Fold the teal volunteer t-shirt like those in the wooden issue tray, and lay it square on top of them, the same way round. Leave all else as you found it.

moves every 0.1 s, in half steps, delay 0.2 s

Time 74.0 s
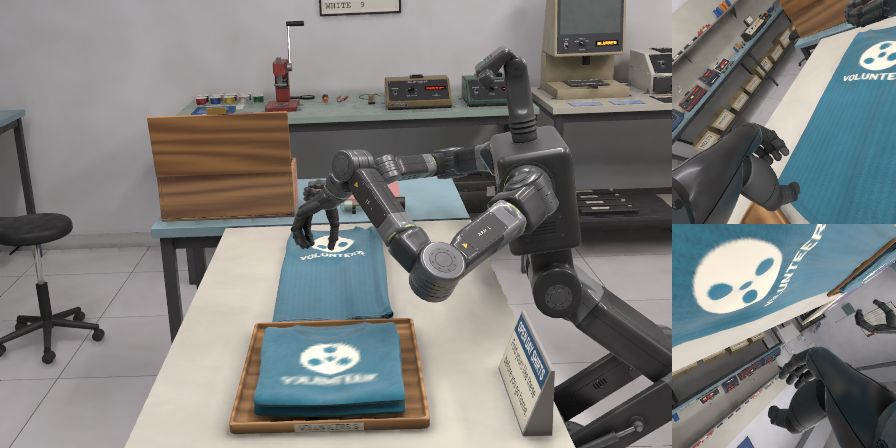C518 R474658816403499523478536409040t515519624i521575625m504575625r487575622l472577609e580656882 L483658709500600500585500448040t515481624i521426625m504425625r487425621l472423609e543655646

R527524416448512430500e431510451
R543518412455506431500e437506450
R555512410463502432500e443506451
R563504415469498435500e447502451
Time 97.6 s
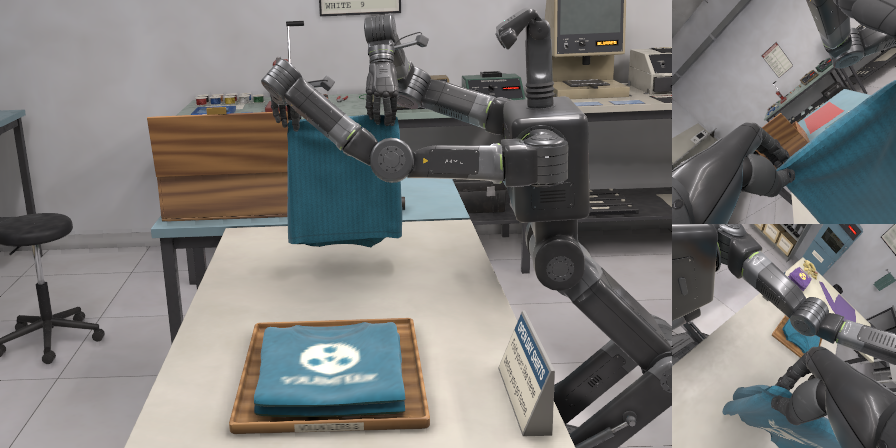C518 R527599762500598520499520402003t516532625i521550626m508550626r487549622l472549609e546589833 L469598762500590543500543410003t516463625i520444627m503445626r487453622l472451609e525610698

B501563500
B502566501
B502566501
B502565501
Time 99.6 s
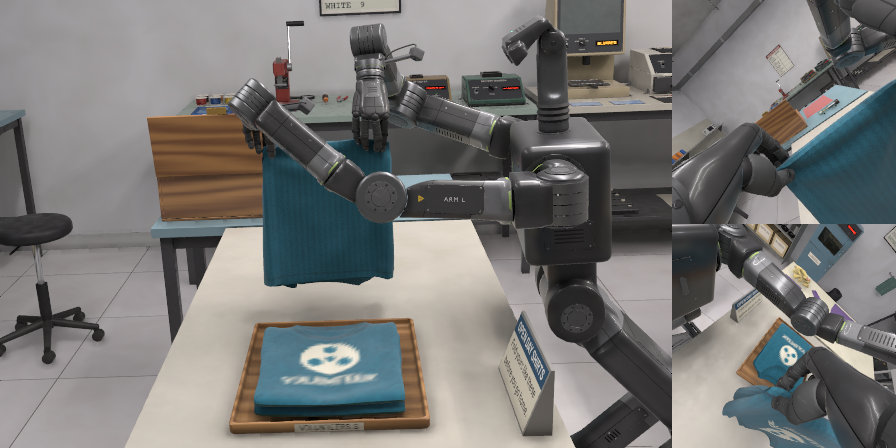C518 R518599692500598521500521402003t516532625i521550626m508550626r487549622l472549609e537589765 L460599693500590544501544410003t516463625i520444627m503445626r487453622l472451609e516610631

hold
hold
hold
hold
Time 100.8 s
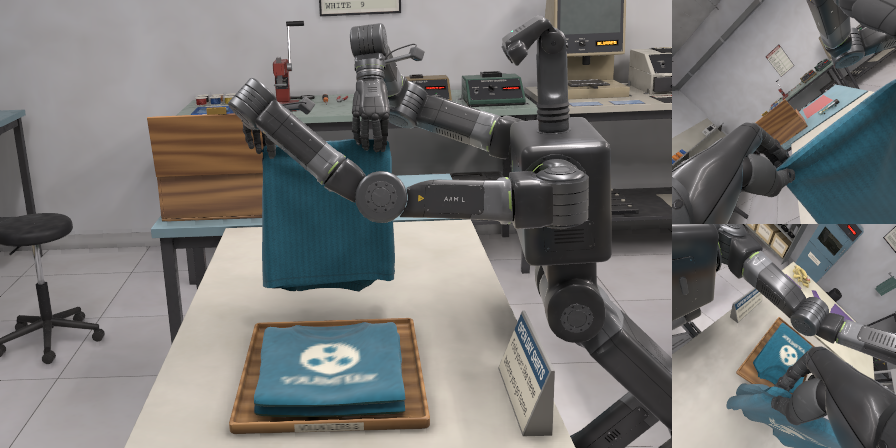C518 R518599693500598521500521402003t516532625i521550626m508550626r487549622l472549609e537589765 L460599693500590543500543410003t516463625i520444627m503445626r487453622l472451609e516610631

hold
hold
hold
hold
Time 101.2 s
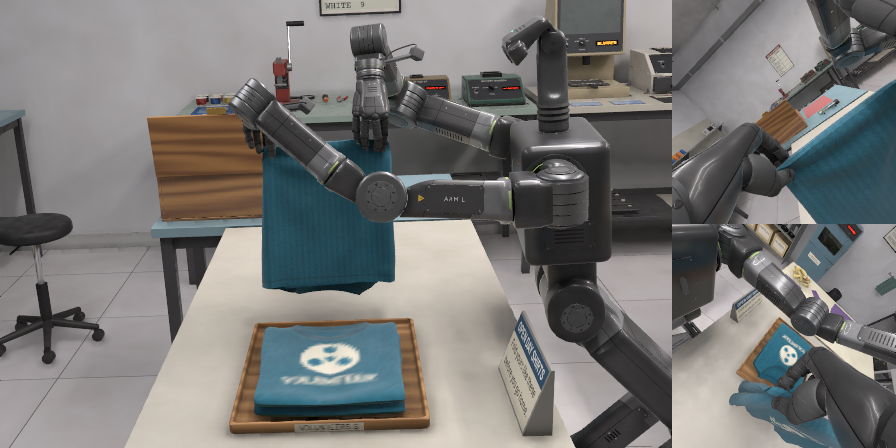C518 R518599693500598521500521402003t516532625i521550626m508550626r487549622l472549609e537589765 L460599693500590543500543410003t516463625i520444627m503445626r487453622l472451609e516610631

hold
hold
hold
R502504500 L504504499
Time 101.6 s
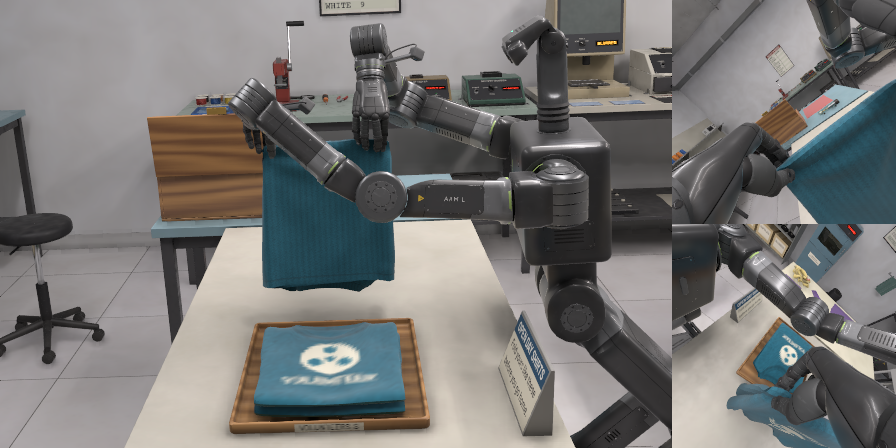C518 R518599693500598521500521402003t516532625i521550626m508550626r487549622l472549609e537589765 L460599693500590543500543410003t516463625i520444627m503445626r487453622l472451609e516610631

R502512498 L504512499
R502522498 L502522498
R503528496 L501528496
R503534494 L503534492
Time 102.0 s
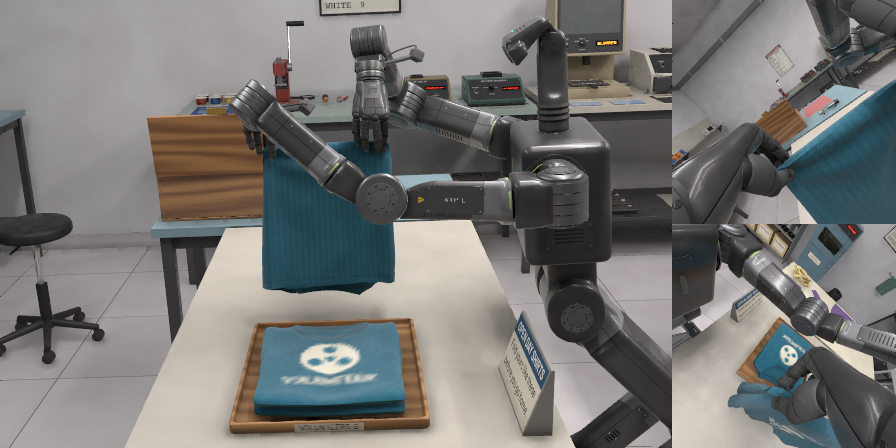C518 R518600693500598521500521402003t516532625i521550626m508550626r487549622l472549609e537590766 L460600693500590543500543410003t516463625i520444627m503445626r487453622l472451609e516611631

R503538490500502500500 L503536490500502502500
R502538486 L502536488
R502536482 L502534486
R501532478 L504532481e501528478
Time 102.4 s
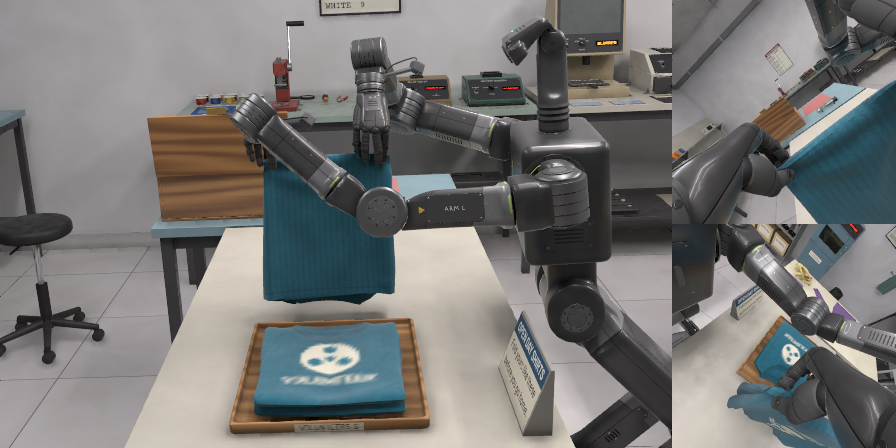C518 R518606692500598521500521402003t516532625i521550626m508550626r487549622l472549609e536594767 L460605692500590543500543410003t516463625i520444627m503445626r487453622l472451609e516618629

R503528473 L503528475e502522469
R502524466 L502526467e502520466
R503520459 L501520462e503516463
R501514458 L503516457e503510459
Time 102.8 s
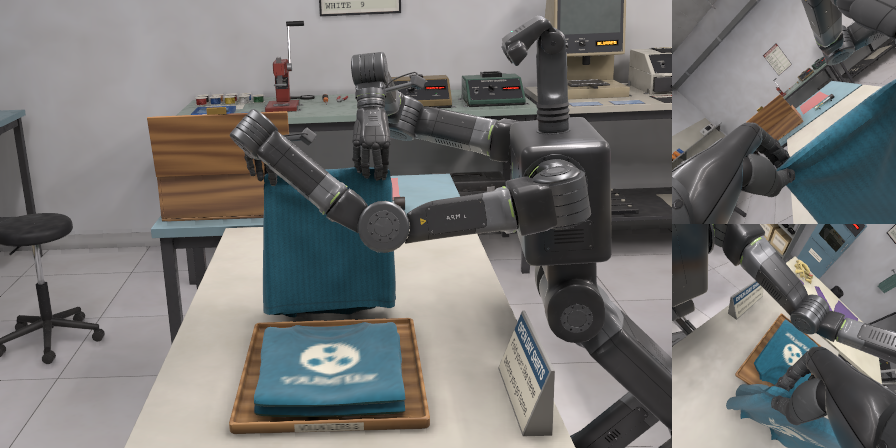C518 R518613688500598521499521402003t516532625i521550626m508550626r487549622l472549609e535598765 L460613689500590543499543410003t516463625i520444627m503445626r487453622l472451609e517624625

R501506458 L503506457e503504463
R503502457 L503502457
R503502457500500500500 L501502458
R501500458 L501500458
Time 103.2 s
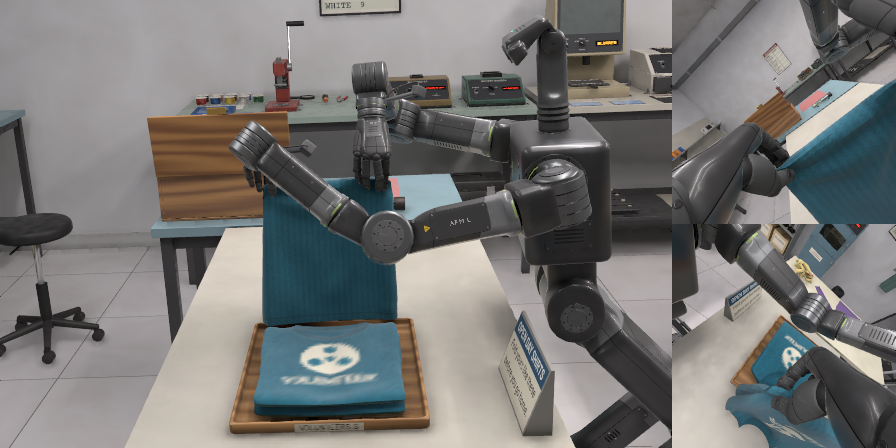C518 R518617679500598521499521402003t516532625i521550626m508550626r487549622l472549609e533598759 L460617680500590544499544410003t516463625i520444627m503445626r487453622l472451609e518626617

R501500458502500500500 L500498456
R503498457 L502498455
R503498457502500502500 L502498455
R503498457 L503500457
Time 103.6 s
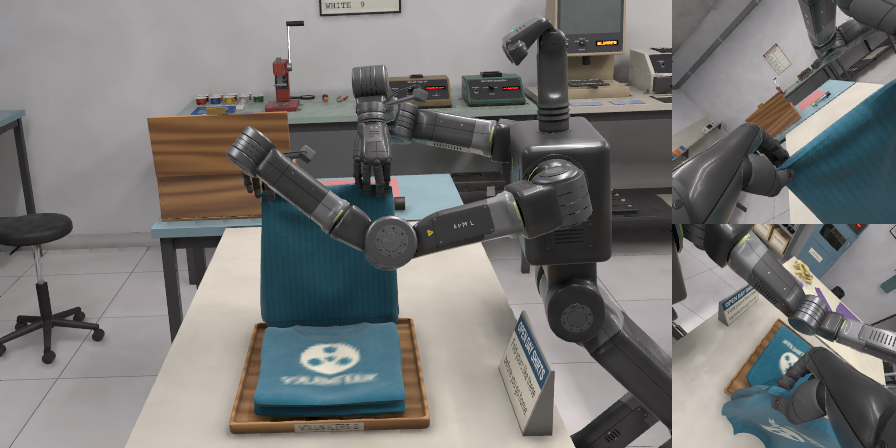C518 R517618671501598521499521402003t516532625i521550626m508550626r487549622l472549609e531597752 L460618672500590544499544410003t516463625i520444627m503445626r487453622l472451609e518627613

R501500460e497486464 L503498459
R501500460500500500500 L501498460
R503500459 L501498460
R503500457502500500500 L503502457
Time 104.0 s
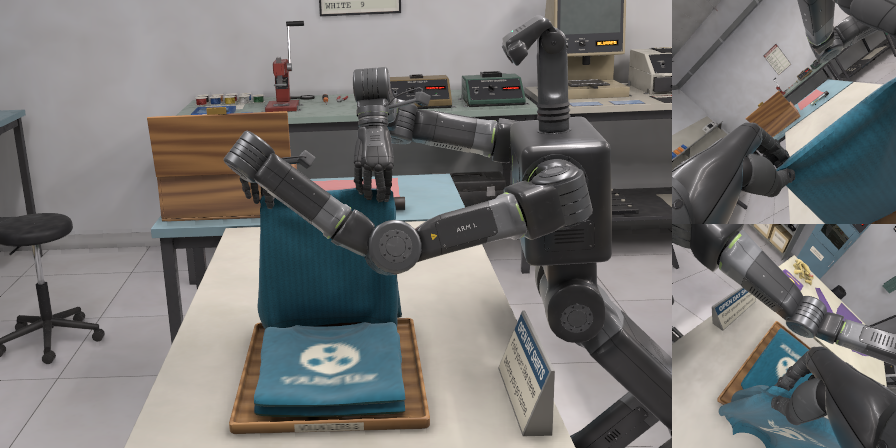C518 R518618663500597523499523403003t516532625i521550626m508550626r487549622l472549609e530595744 L460618664500590544499544410003t516463625i520444627m503445626r487453622l472451609e519627608

R503500457e501484460 L503500457
R503500457e508468465 L503500457
R501500462e508468469 L501498460
R502498466e508472469 L502498466
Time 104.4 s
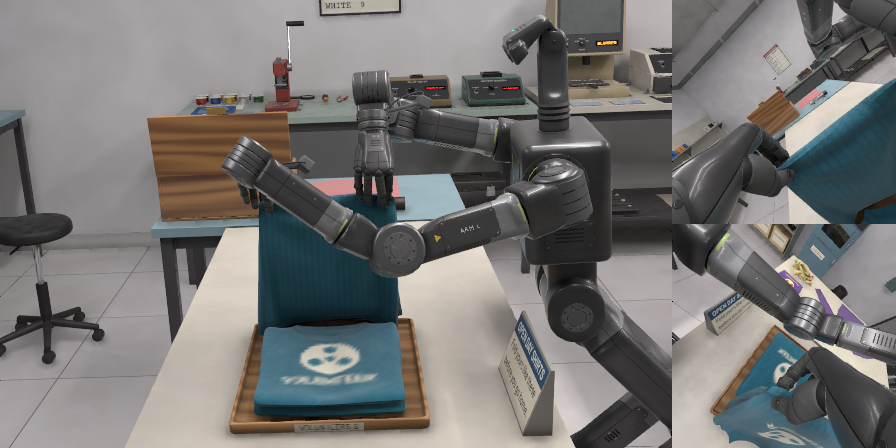C518 R518618654501597524499524403003t516532625i521550626m508550626r487549622l472549609e530593736 L460618655500590544499544410003t516463625i520444627m503445626r487453622l472451609e520627604

R502496471500500502500e509476475 L502494471
R503500479e507480479 L503500479
R502500486e504490481 L502500486
Re503492490 L501494492500500500500
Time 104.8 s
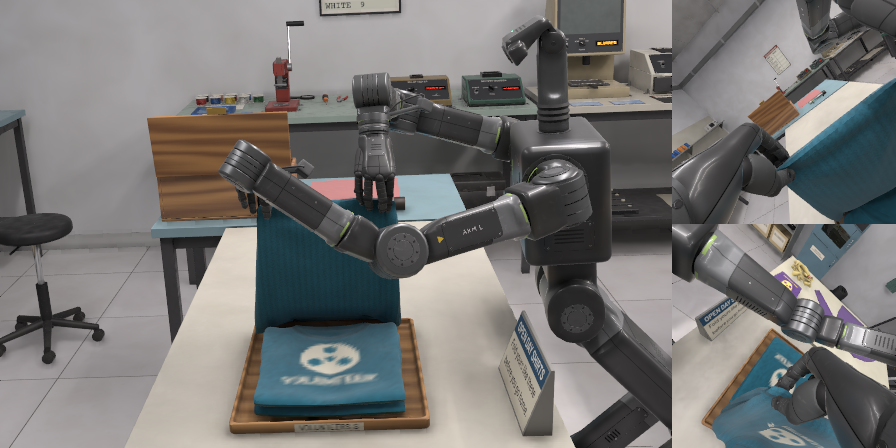C518 R517619645500597524499524403003t516532625i521550626m508550626r487549622l472549609e532587730 L460618646500590544499544410003t516463625i520444627m503445626r487453622l472451609e521626600

hold
R502498502
hold
hold
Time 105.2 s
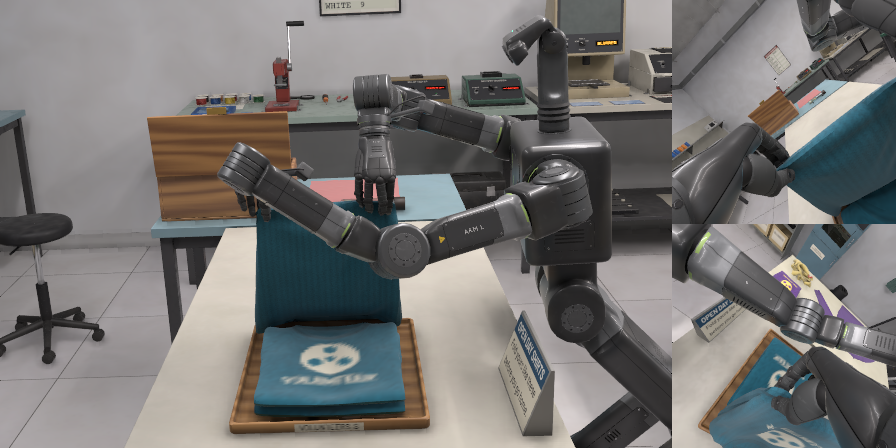C518 R517619643500597524499524403003t516532625i521550626m508550626r487549622l472549609e533585728 L460619644500590544499544410003t516463625i520444627m503445626r487453622l472451609e521626599

R504498501 L504498501
hold
hold
hold
hold
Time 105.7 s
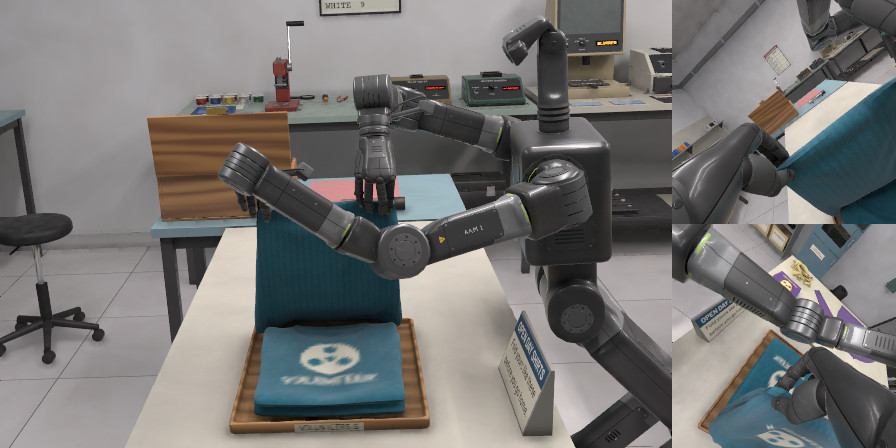C518 R517619643500597524499524403003t516532625i521550626m508550626r487549622l472549609e533585728 L460619644500590544499544410003t516463625i520444627m503445626r487453622l472451609e521626599

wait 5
R502496504 L502496504
R503496506 L503496506 B500501500
R503498508 L503496508 B500503500
R503498510 L503498510 B500504501
R504498512 L504498512 B499505501
R502496516 L504498516 B499507501
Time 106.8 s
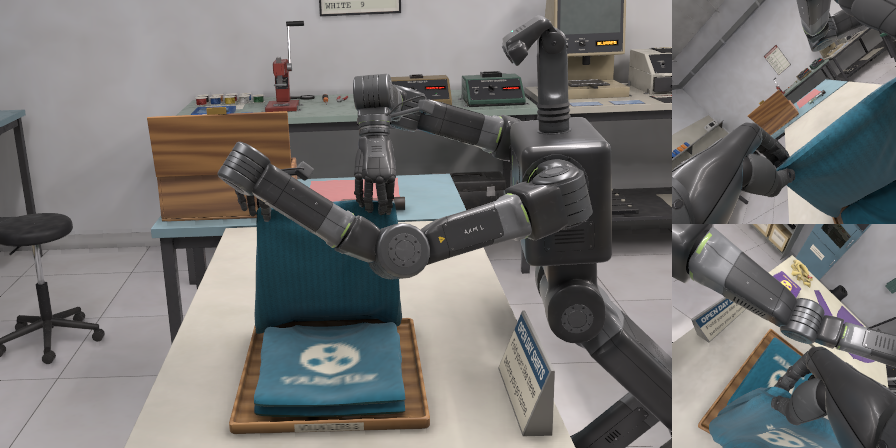C518 R517619644500597524499524403003t516532625i521550626m508550626r487549622l472549609e533585728 L460619644500590544499544410003t516463625i520444627m503445626r487453622l472451609e521626599

R503496520 L505496522 B499508500
R505498522 L503496522 B500509501
R503498524 L501498524 B499510501
R501498528 L501496528 B499512501
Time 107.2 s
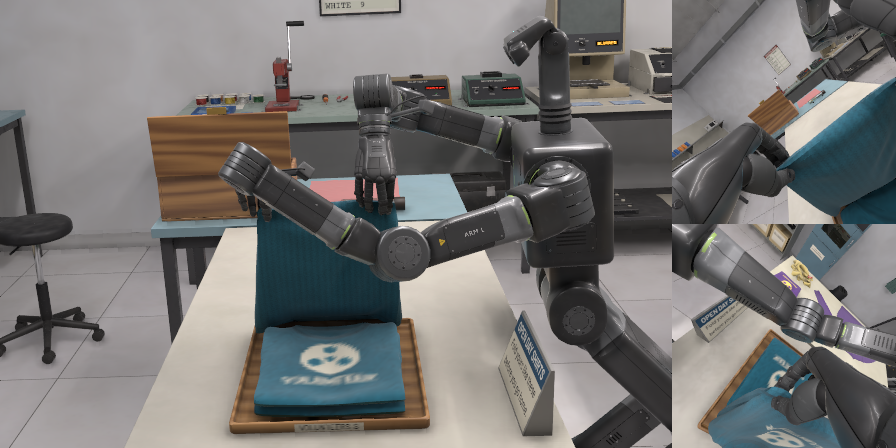C518 R517619643500597524499524403003t516532625i521550626m508550626r487549622l472549609e532586728 L460619644500590544499544410003t516463625i520444627m503445626r487453622l472451609e521627597

R503498526 L503498528 B499512501
R505496528500502500500 L506496530 B499513502
R504496532 L504498534500502500500 B499514502
R502498536 L504496536 B499515501
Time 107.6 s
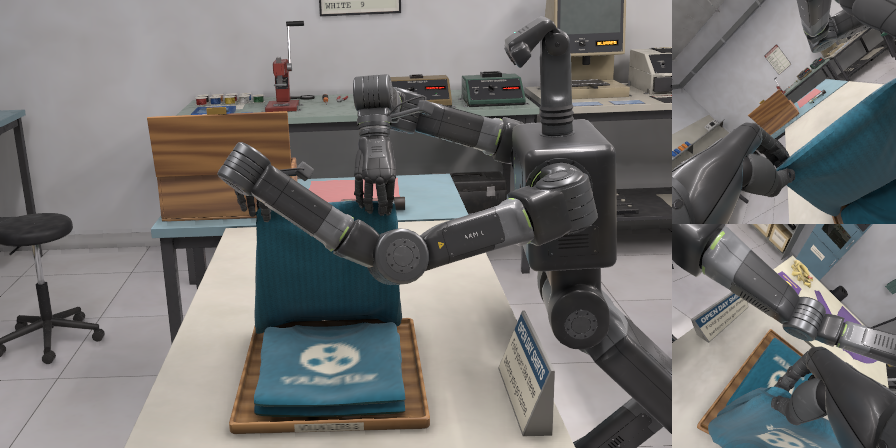C518 R517619643500597524500524403003t516532625i521550626m508550626r487549622l472549609e532586728 L460619644500590544500544410003t516463625i520444627m503445626r487453622l472451609e520627595

R502498534e504498532 L502496536 B499516501
R502498536 L503496538 B498517502
R504496536 L504496538 B498517502
R504498538 L504496538 B499517502
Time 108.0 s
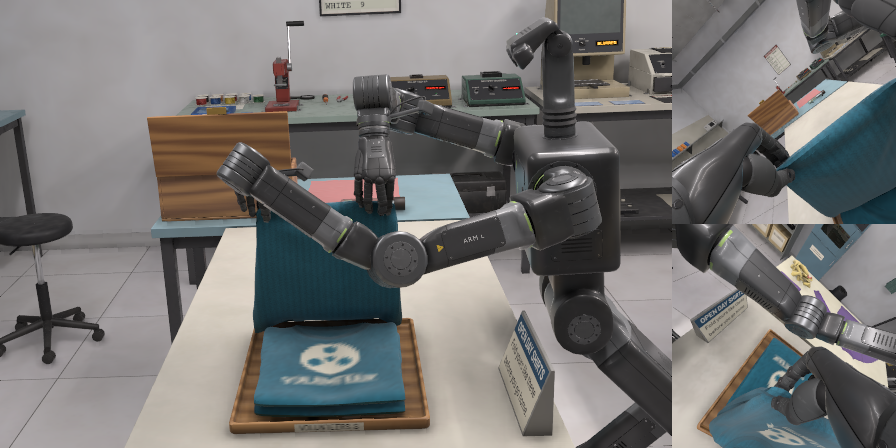C518 R517619643500597524499524403003t516532625i521550626m508550626r487549622l472549609e531587728 L460619644500590544499544410003t516463625i520444627m503445626r487453622l472451609e520627592

R505498540 L505498542 B499517502
R503498542502502500500 L503500544 B499518502
R502498540 L503498542500502500500 B498518502
R504496538 L504496540 B498518502
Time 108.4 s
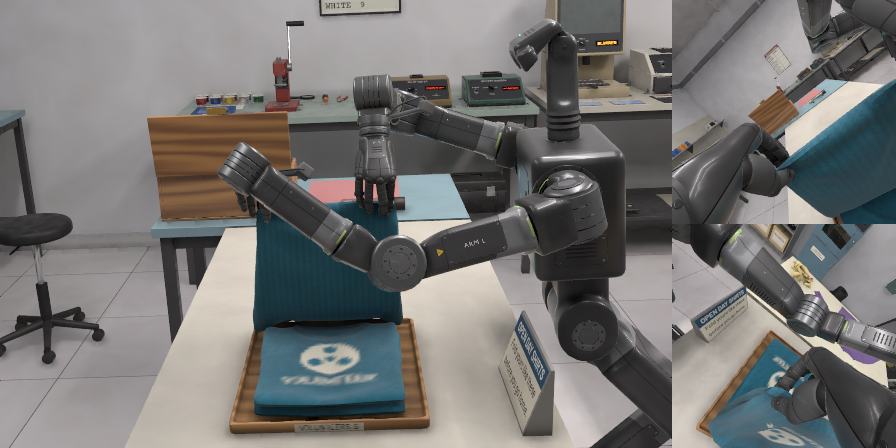C518 R517619642500597524500524403003t516532625i521550626m508550626r487549622l472549609e531587727 L460619643500590544500544410003t516463625i520444627m503445626r487453622l472451609e519628588

R504498538500500500500 L504496538 B498518502
R504496540 L504496540 B499518502
R502498540 L502496540 B499517502
R502498538 L502498540 B499517502
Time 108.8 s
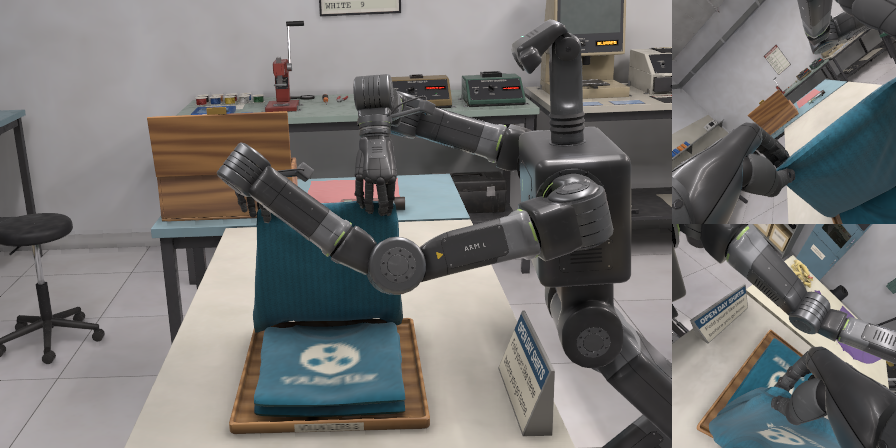C518 R518619642500597524499524403003t516532625i521550626m508550626r487549622l472549609e532588726 L460619643500590544499544410003t516463625i520444627m503445626r487453622l472451609e519627585

R502498538e511500533 L504498540 B499517501
R503496534500502500500 L504498536 B499517501
R503496534 L503496534 B498516502
R503496530 L503496532 B498514502
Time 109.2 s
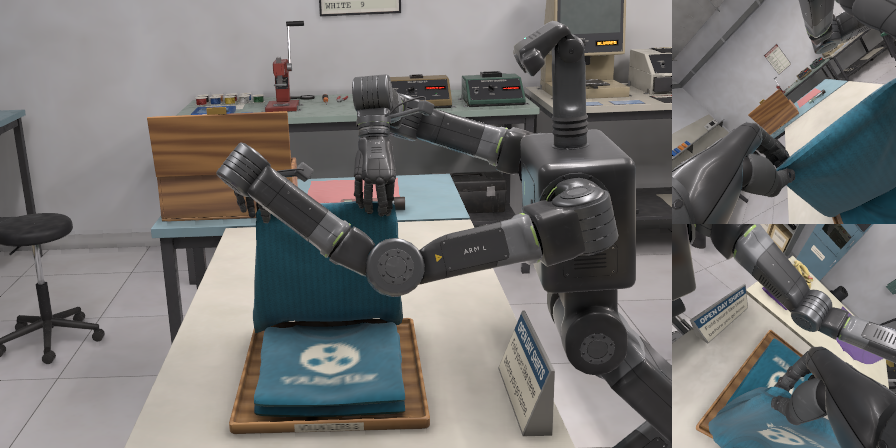C518 R517619642500597524500524403003t516532625i521550626m508550626r487549622l472549609e533590725 L460619643500590543500543410003t516463625i520444627m503445626r487453622l472451609e518627581

R503498530 L503496532500502502500 B499513502
R503498530 L503498532 B499513501
R503500528 L501498526 B499512501
R502498524 L502498524 B499511501
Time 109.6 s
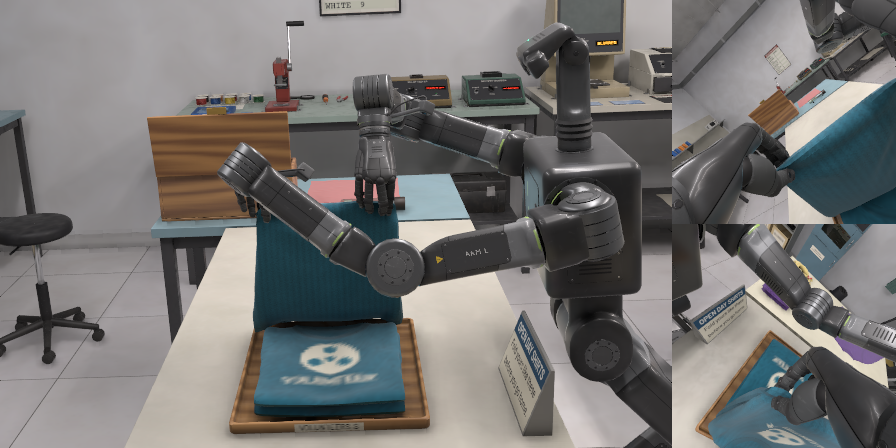C518 R517619641500597524499524403003t516532625i521550626m508550626r487549622l472549609e535590724 L460619642500590544500544410003t516463625i520444627m503445626r487453622l472451609e518626579

R504498520 L504496522 B500510501
R504498518 L504498520 B499509501
R503498516 L503498516 B499508501
R503496514 L503498514 B499506501
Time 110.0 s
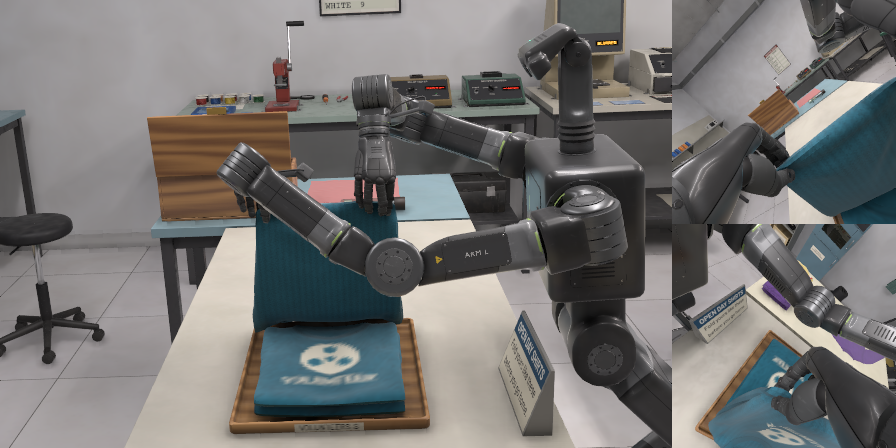C518 R517619641500597524500524403003t516532625i521550626m508550626r487549622l472549609e536591723 L460619642500590543499543410003t516463625i520444627m503445626r487453622l472451609e518625577

R503496510 L505496512 B500505500
R503498508 L503498508 B500503500
B500502500
L502498502
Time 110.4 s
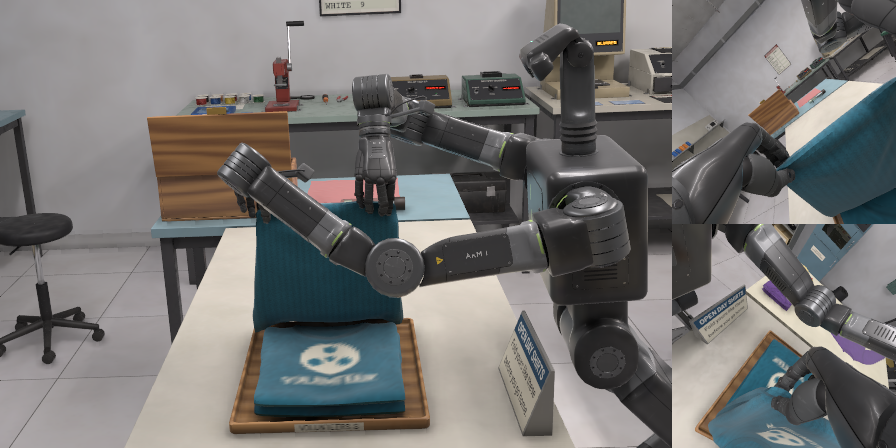C518 R517619641500597524500524403003t516532625i521550626m508550626r487549622l472549609e537592722 L460619642500590544500544410003t516463625i520444627m503445626r487453622l472451609e518625576

hold
hold
R502498500
hold
hold
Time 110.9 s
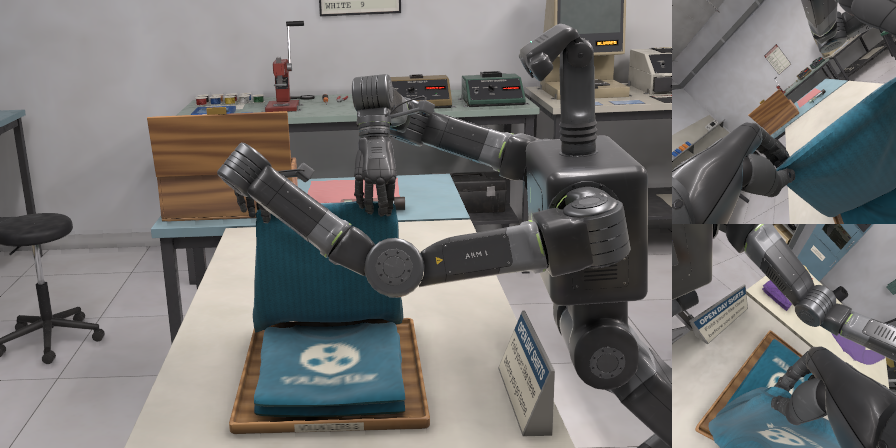C518 R517619641500597524500524403003t516532625i521550626m508550626r487549622l472549609e537592722 L460619642500590544500544410003t516463625i520444627m503445626r487453622l472451609e518625576

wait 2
R503500494 L503500494
R503504486 L503504486
R502510476502500500500 L502508476
R501512468 L501512468
R500518460504502500500 L500518460
R502522454 L502522454
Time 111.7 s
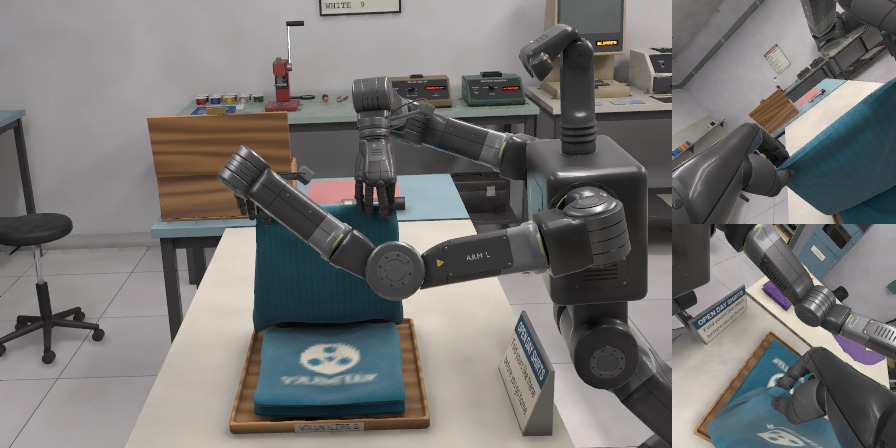C518 R517620639500597524500524403003t516532625i521550626m508550626r487549622l472549609e536592720 L460620640499590543500543410003t516463625i520444627m503445626r487453622l472451609e518626574

R502526454504500502500 L502526454500502498500
R502526454504500502500 L502526454
R502528458 L500528458
R500532458504500500500 L500530458502500500500
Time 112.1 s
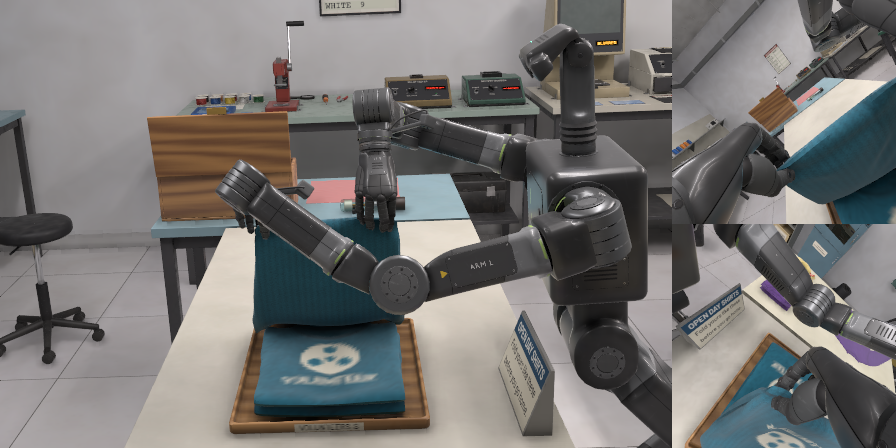C518 R517625631500596527499527404003t516532625i521550626m508550626r487549622l472549609e533593713 L460625631500590544500544410003t516463625i520444627m503445626r487453622l472451609e520631569

R500534460e489502463 L502534460
R501534462504500502500e488506461 L502536462
R503534464e489510463 L503536462
R503538464504500500500e489516463 L503536464
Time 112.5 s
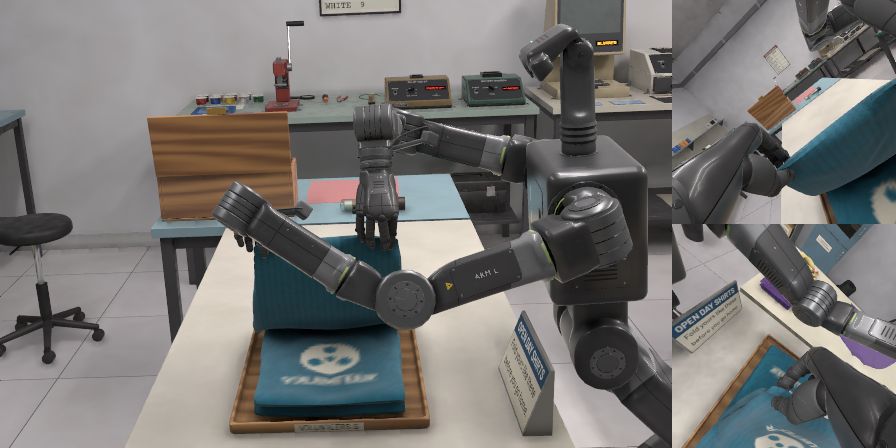C518 R517631622501596529500529404003t516532625i521550626m508550626r487549622l472549609e530594705 L460631623501590544500544410003t516463625i520444627m503445626r487453622l472451609e521635564

R501538464e491514467 L501538464502500500500
R501538466502500502500 L501536468
R503540466502500502500 L501542466
R501540466504500500500 L503538468
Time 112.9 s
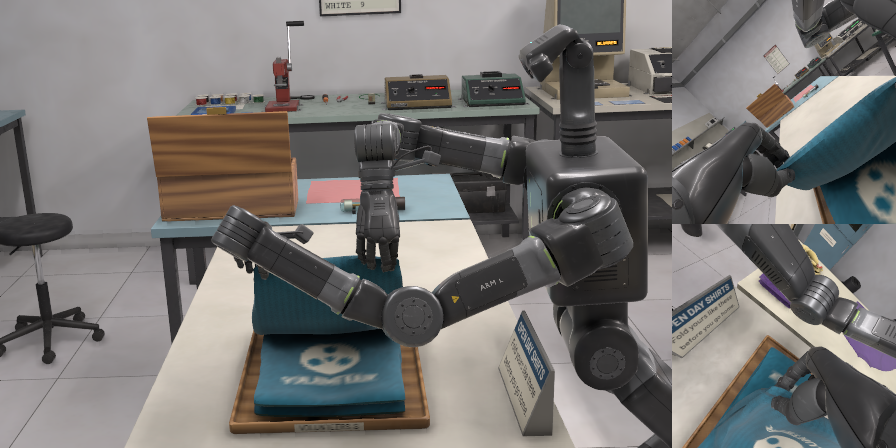C518 R517639615501595532500532405003t516532625i521550626m508550626r487549622l472549609e528596698 L460639615500589545499545411003t516463625i520444627m503445626r487453622l472451609e523640560

R501540468 L503540468
R501540470502500500500 L501540470502500502500
R503542470502500502500 L501540470
R501542470 L501540472
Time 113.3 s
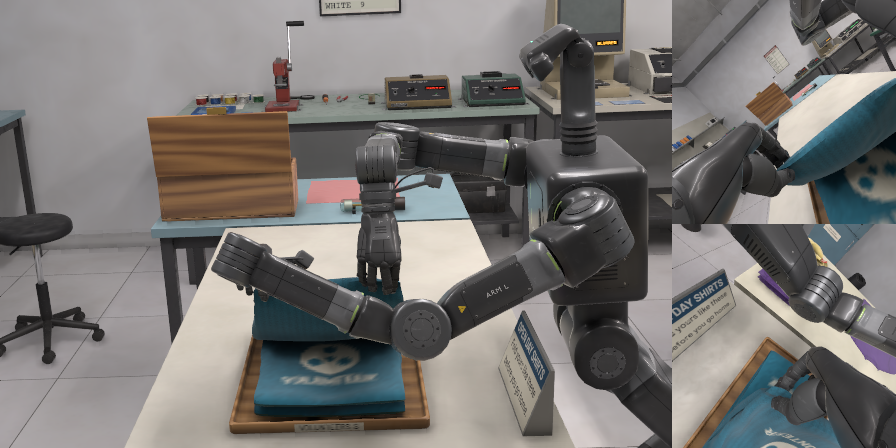C518 R517647608501594534500534406003t516532625i521550626m508550626r487549622l472549609e526600691 L460647609501589546499546411003t516463625i520444627m503445626r487453622l472451609e526644556

R503544470 L501542470
R501542470502500500500 L501542470
R501542470e499518462 L501542472
R501542472502500502500e501516464 L501542472
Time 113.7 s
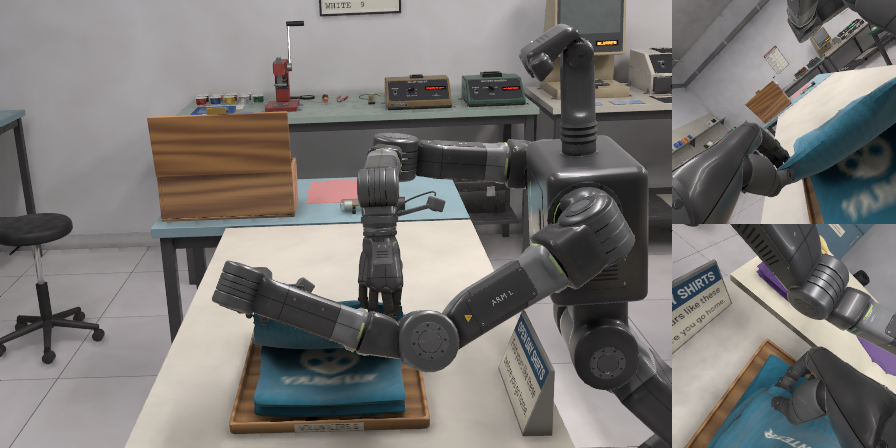C518 R517656602500594535499535406003t516532625i521550626m508550626r487549622l472549609e526604684 L460656602500588547499547412003t516463625i520444627m503445626r487453622l472451609e528648553

R501542472502500502500e503516466 L501542472
R501542472 L501540472
R502540476 L504538476500500500500
R502532480 L502532480
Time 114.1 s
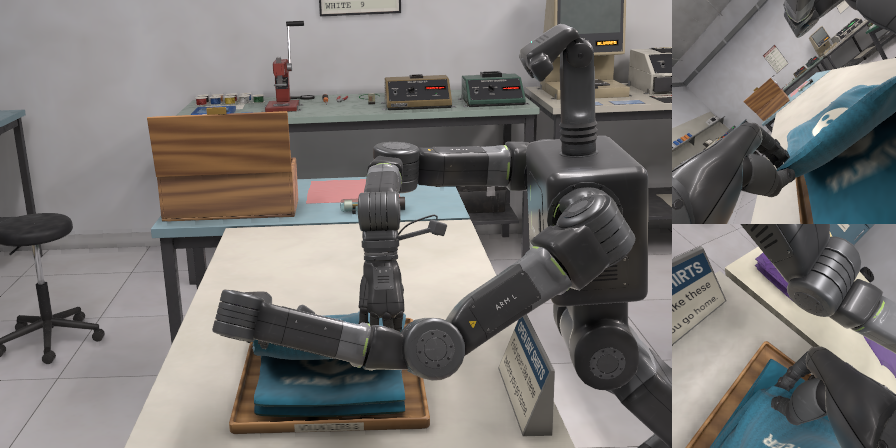C518 R517664596500593537499537407003t516532625i521550626m508550626r487549622l472549609e526608677 L459664597500588547499547412003t516462625i520444627m503445626r487453622l472451609e530649551

R503522486 L503522486
R501516490502500500500e503522484 L503514490
R502508496 L504506496
hold
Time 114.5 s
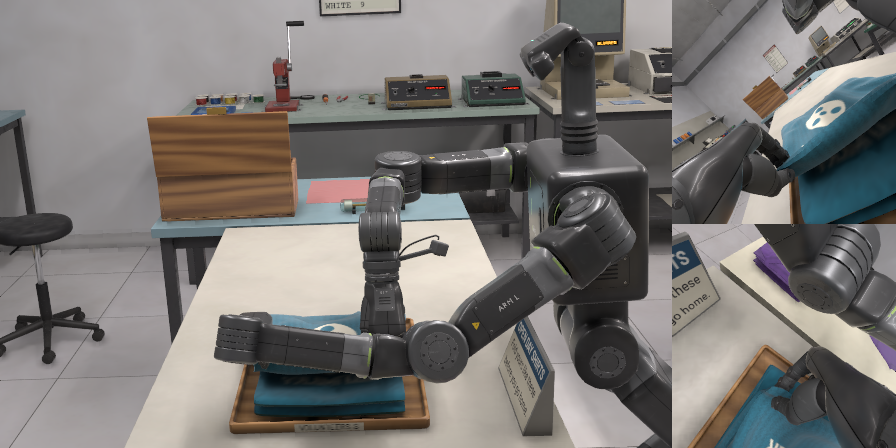C518 R517672591500593537499537407003t516532625i521550626m508550626r487549622l472549609e527612672 L460672592500588547499547412003t516462625i520444627m503445626r487453622l472451609e531650550

R502496502498500502500
hold
L502498502
hold
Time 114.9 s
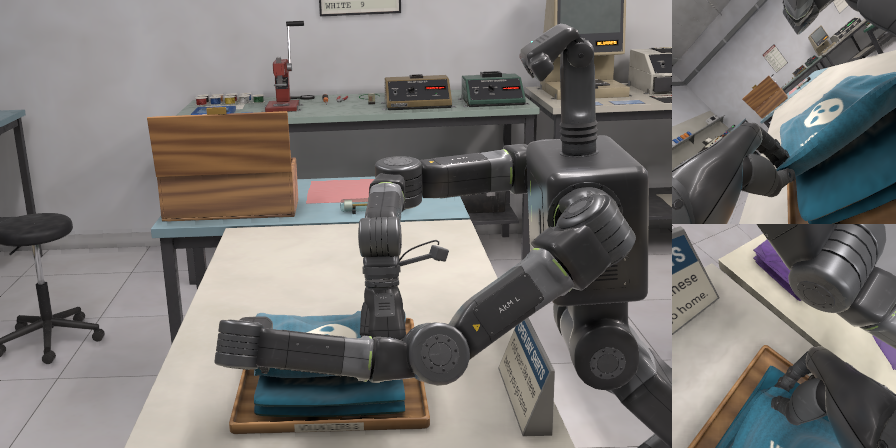C518 R517673590500593538499538407003t516532625i521550626m508550626r487549622l472549609e527614671 L460673591500588547499547412003t516462625i520444627m503445626r487453622l472451609e531651550

hold
hold
L502496502
R502496502 L502496504
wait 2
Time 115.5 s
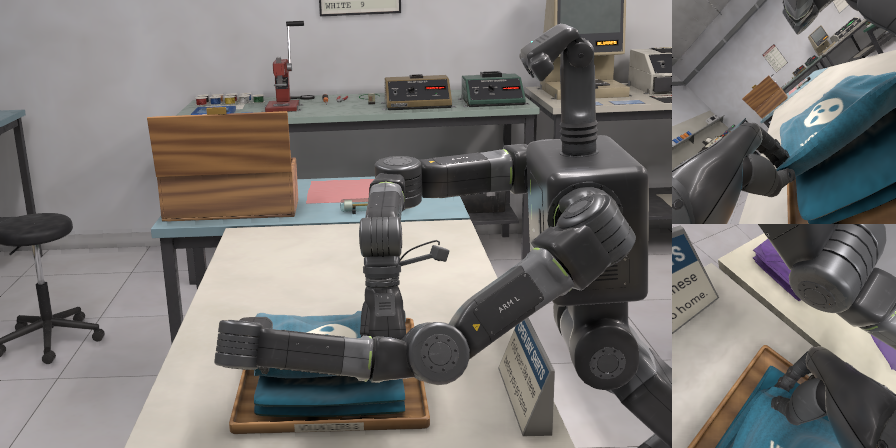C518 R517673590500593537499537407003t516532625i521550626m508550626r487549622l472549609e527614671 L460673591500588547499547412003t516462625i520444627m503445626r487453622l472451609e531651550

L502496502
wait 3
R502500500 L502498498
R502502498502500500500 L502500496
R501504494 L503502490502500500500
R503506490 L503506488
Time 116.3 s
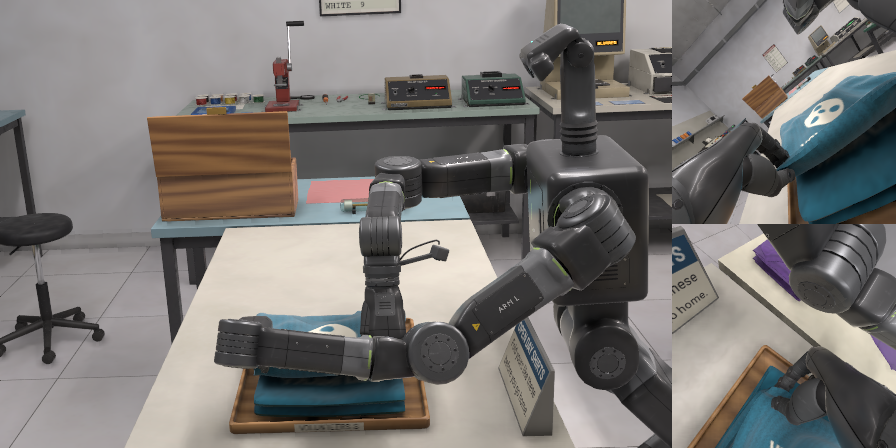C518 R517673590500593537499537407003t516532625i521550626m508550626r487549622l472549609e527614671 L459673591500588547499547412003t516462625i520444627m503445626r487453622l472451609e531651550

R503508488502500500500 L503510486
R503512488 L503510486502500500500
R503514488502500500500 L503512486
R503516490502500502500e504522482 L503514488502498500500
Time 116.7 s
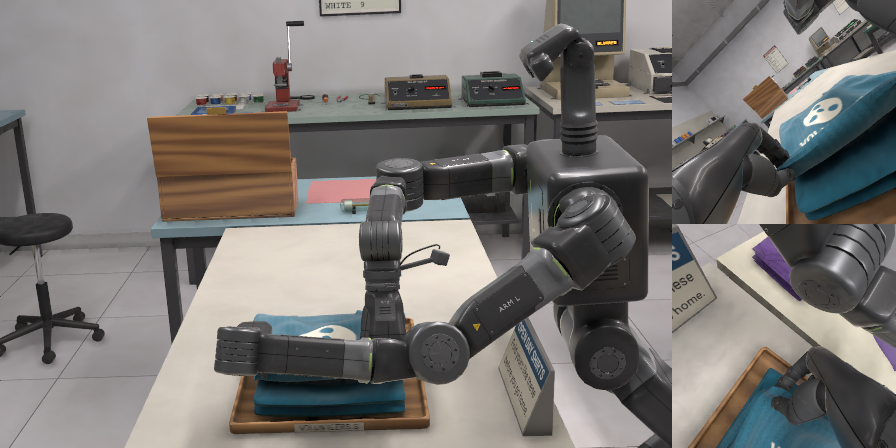C518 R517675588500592539499539408003t516532625i521550626m508550626r487549622l472549609e527615668 L460675589501588548499548412003t516462625i520444627m503445626r487453622l472451609e531650549

R503514492502500502500e505526484 L503514492502498500500
R504512496e505526488 L503512494502500500500
R502508498502500500500 L502508496
R502506498 L502506500
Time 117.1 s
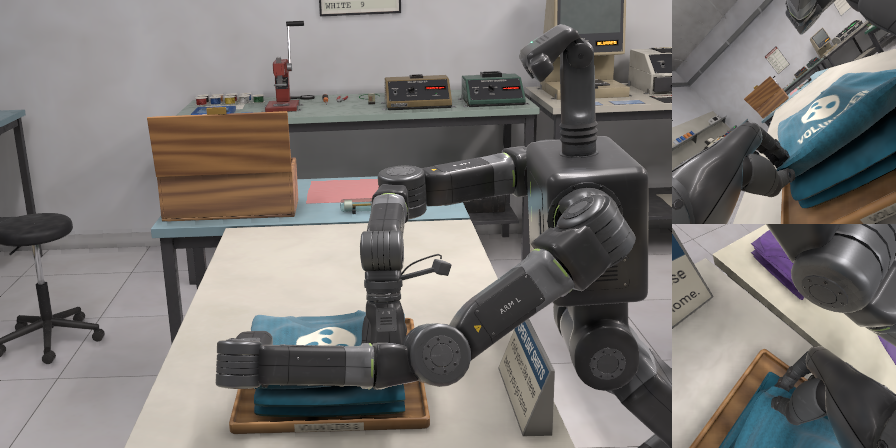C518 R517678586500592540499540408003t516532625i521550626m508550626r487549622l472549609e528618665 L460678586500587549500549413003t516462624i520444627m503445626r487452622l472451609e532651548

hold
hold
hold
hold
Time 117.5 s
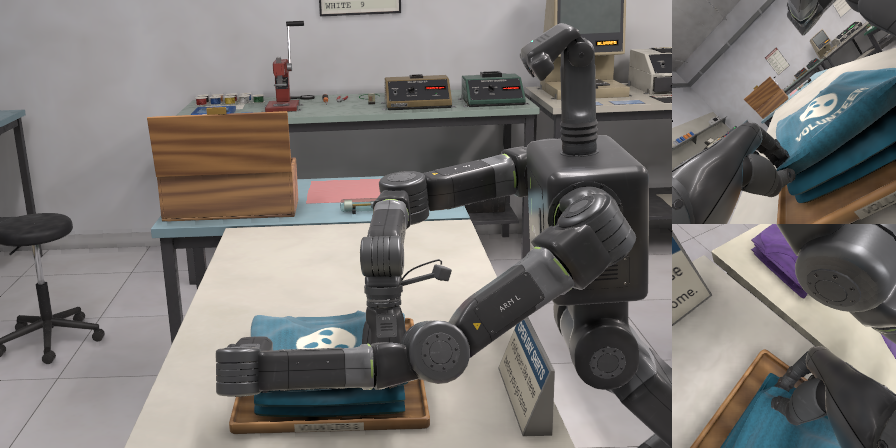C518 R517680585500591541499541409003t516532625i521550626m508550626r487549622l472549609e529620664 L460680585501587550499550413003t516462624i520444627m503445626r487452622l472451609e531650549

hold
R502498500 L504498498
R504498498 L504498496
R503498494 L503498494
R505500491 L503498492
R503500492 L505498491
R503498494 L505498493
